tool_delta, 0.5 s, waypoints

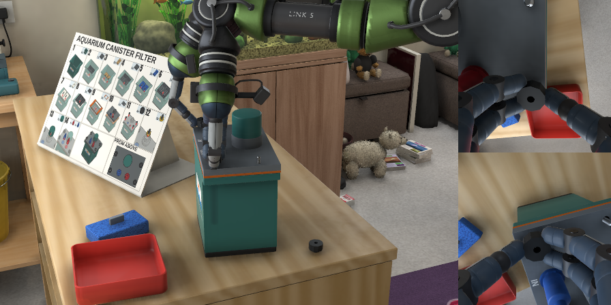R -60 463 1215, 12 99 -4, 99 -12 1, 14, tips 0 -16 144, 12 15 146, -12 14 146. L -33 465 1040, -6 99 11, 1 11 -99, 13, tips 0 15 144, 12 -16 145, -12 -15 146. Base. Camera 672, -1 40 92, 100 2 0

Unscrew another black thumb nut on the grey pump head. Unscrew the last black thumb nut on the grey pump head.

R499500499500499502502t500498500i500502500m500502500 L501498498500501502502t500502500i500498500m500498500 B500500500
